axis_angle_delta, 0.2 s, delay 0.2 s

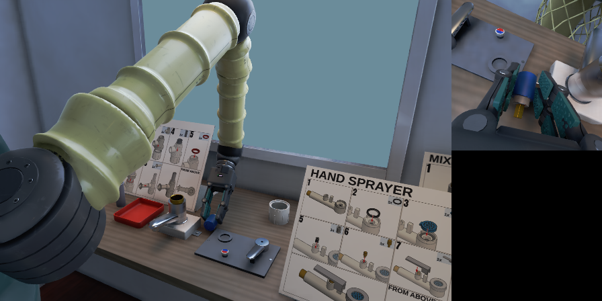R 609 -311 49, -75 10 -65, 13 99 0, 33. Base. Camera -213 -502 556, 93 17 -34, 18 -98 1

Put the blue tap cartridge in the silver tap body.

position: -0.8 -0.6 2.6; rotation: -0.06 -0.92 0.39 10.6; gripper: 0.0
base: 0.0 0.0 0.0
